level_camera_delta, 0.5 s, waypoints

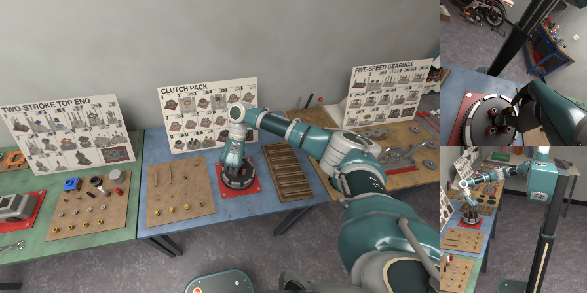R 57 623 357, 0 100 1, -26 1 -96, 9, tips 15 29 124, 15 64 125, 6 43 74, -10 40 66, -21 39 59. Base. Head -11 53. Camera 1527, 0 80 60, 100 0 0

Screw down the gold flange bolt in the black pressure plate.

R500500500500506500492t500505500i501493500m500500500l500500500 B499500500
